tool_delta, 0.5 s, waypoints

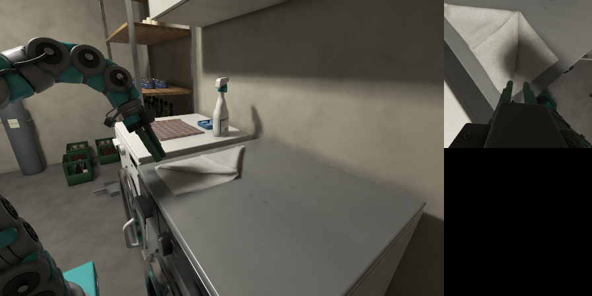R -185 248 561, 45 89 -7, -16 0 -99, 23. Camera 1155, 1 37 93, 100 -2 0

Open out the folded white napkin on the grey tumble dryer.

R491483525499486500500
